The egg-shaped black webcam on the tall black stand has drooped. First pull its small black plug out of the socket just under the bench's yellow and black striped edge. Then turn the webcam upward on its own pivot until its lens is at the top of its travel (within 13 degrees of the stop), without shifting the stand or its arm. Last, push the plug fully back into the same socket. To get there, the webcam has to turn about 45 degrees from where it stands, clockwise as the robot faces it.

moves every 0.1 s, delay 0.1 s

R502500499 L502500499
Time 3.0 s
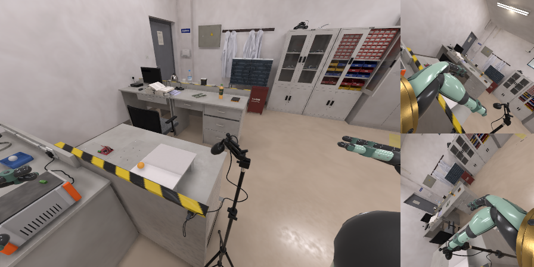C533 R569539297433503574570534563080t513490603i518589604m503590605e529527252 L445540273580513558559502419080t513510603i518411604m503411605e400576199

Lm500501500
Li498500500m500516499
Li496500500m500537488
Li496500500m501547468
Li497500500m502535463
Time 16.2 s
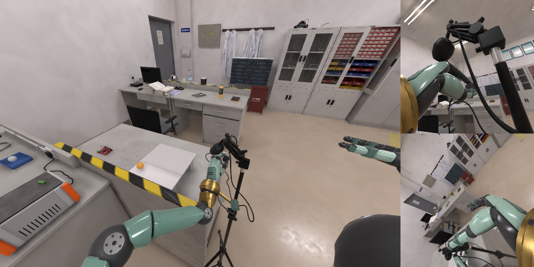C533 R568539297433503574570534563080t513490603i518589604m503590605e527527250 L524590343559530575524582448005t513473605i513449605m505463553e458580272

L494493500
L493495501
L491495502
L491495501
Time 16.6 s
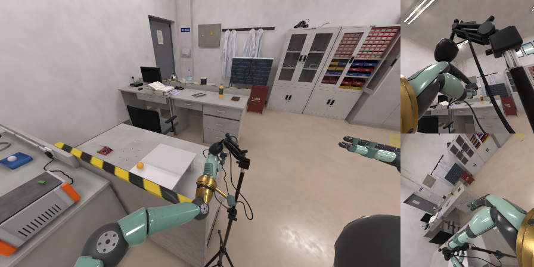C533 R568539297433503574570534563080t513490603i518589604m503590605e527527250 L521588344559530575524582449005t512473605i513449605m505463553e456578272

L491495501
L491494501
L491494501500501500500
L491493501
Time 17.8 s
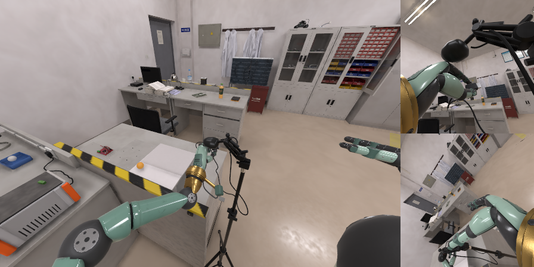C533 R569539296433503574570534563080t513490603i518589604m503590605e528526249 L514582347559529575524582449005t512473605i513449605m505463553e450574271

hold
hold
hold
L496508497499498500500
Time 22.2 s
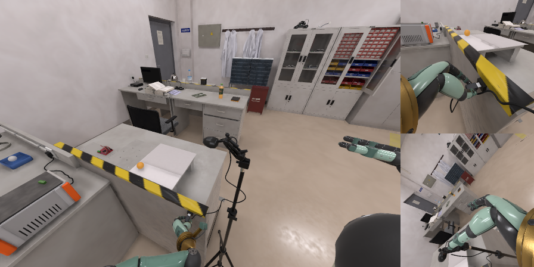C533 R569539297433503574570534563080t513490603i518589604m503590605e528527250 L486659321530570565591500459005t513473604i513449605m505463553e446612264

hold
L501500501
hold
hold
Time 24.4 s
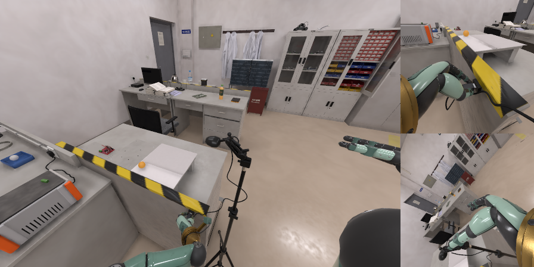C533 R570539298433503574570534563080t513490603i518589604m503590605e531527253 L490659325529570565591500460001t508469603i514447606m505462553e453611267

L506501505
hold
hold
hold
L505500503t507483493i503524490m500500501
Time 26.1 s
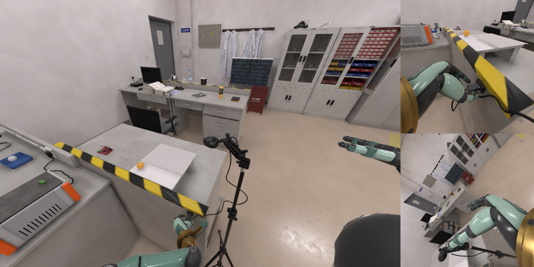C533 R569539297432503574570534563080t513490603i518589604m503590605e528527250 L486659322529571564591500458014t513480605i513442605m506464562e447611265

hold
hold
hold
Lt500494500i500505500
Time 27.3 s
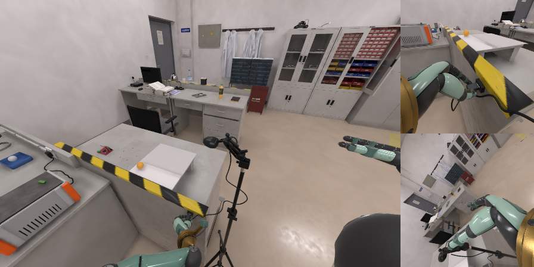C533 R569539297433503574570534563080t513490603i518589604m503590605e528527250 L486659322529571564591500458004t512474604i513450605m506464561e447611265

hold
Lt503476490i504522490m500500497
Lm500500497
hold
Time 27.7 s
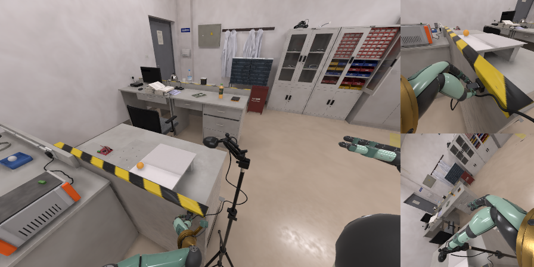C533 R569539297433503574570534563080t513490603i518589604m503590605e528527250 L486659322529571564591500458003t512472604i514450605m506464557e447611265

Lm500500497
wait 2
L500500499m500499498
hold
L501499500
L502499501
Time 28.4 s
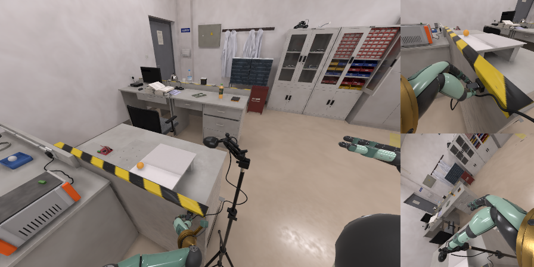C533 R569539297433503574570534563080t513490603i518589604m503590605e528527250 L486659322529571564591500459003t512472604i514450605m506463554e448611265

L503500502
L504500502
L504500503t505477491i504523489
L505500504
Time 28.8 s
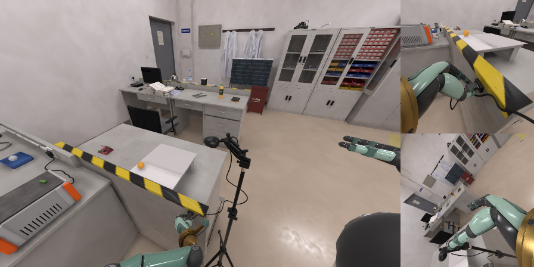C533 R569539297433503574570534563080t513490603i518589604m503590605e529527252 L488659323529571564591500459003t511472604i514449605m506463553e450611266

hold
L505500504
hold
hold
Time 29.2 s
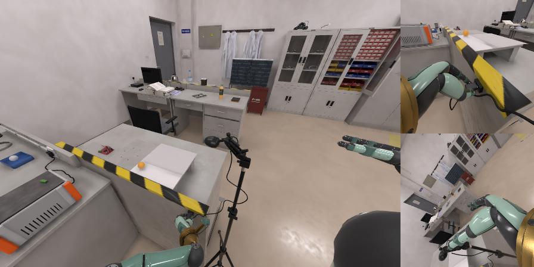C533 R569539298433503574570534563080t513490603i518589604m503590605e529527252 L488659324529571564591500459003t511471604i513449605m506463553e451611267

hold
Lt507478491
hold
hold
L504500503t503489497i502512496
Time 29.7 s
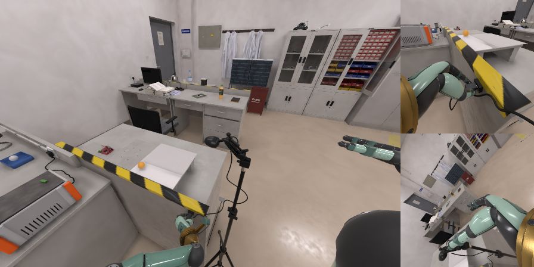C533 R569539298433503574570534563080t513490603i518589604m503590605e530527253 L488659324529571564591500459003t511471604i513449605m506463553e451611267

L503500501t499500500i500501500
Lt500502500i500499500
L502500500t500503500i500498500
L500499497t501504500i500498500
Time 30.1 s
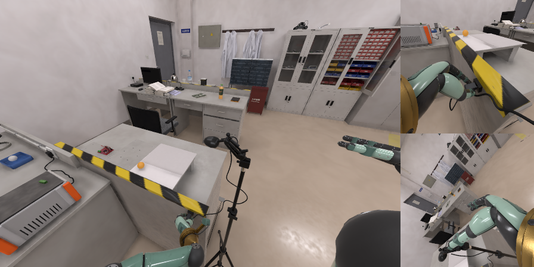C533 R569539298433503574570534563080t513490603i518589604m503590605e528527251 L488659323529571564591500458006t510473604i513446606m506463553e450611265

L499497495t501508500i500494499m500500502
L496494492t501512500i500488499m500501504
L493490488t501510500m500500505
L490484480t501506500i500495500m500500505e482497498
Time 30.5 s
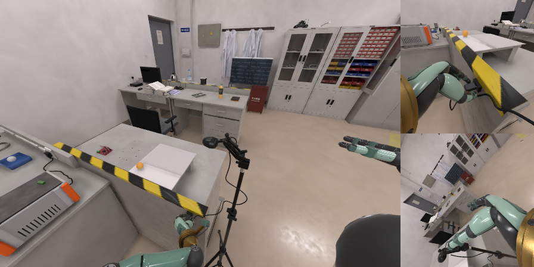C533 R568539297432503574570534563080t513490603i518589604m503590605e527527250 L486657320529571564591500458019t511482604i513437605m506463556e446610265

L488479472m500500505e478497496
R500500499 L486481468
L486485468
L488489473
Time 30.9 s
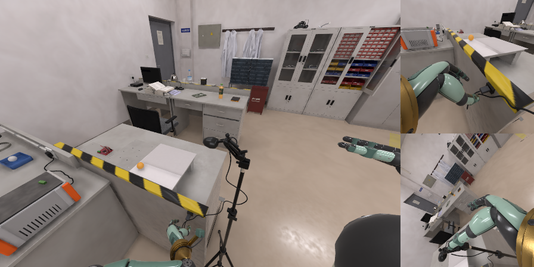C533 R569539297432503574570534563080t513490603i518589604m503590605e528527250 L482650310530571564591500458024t512486604i513434605m506463561e439609264

L491492480
L495496489500500500500
hold
hold
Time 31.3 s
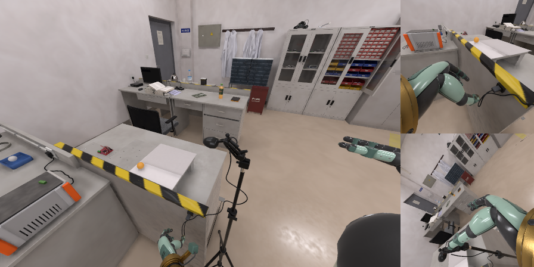C533 R569539297433503574570534563080t513490603i518589604m503590605e528527251 L478647302530571564591500458024t512486604i513435605m506463562e434608263

hold
L500500498
hold
hold
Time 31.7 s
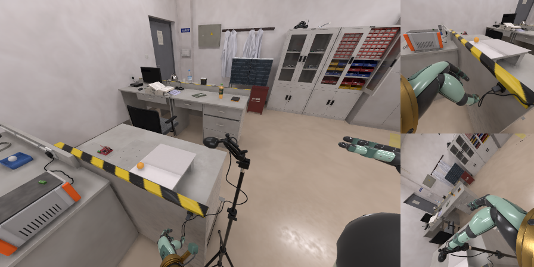C533 R569539297433503574570534563080t513490603i518589604m503590605e528527250 L478647302530571564591500458024t512486604i513435605m506463562e434609262

hold
hold
hold
hold
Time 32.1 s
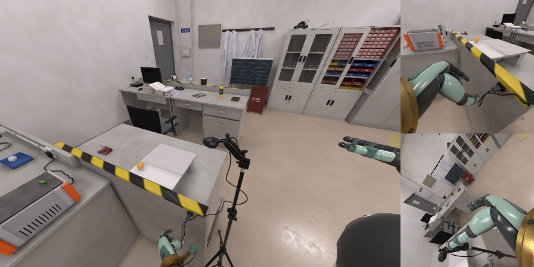C533 R569539297433503574570534563080t513490603i518589604m503590605e528527251 L478647302530571564591500458024t512486604i513435605m506463562e434609263

hold
hold
hold
hold
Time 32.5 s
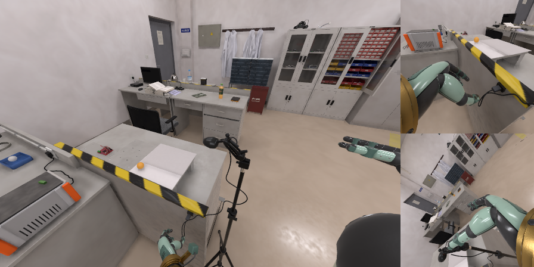C533 R569539297433503574570534563080t513490603i518589604m503590605e528527250 L478647302530571564591500458024t512486604i513435605m506463562e434609263

done
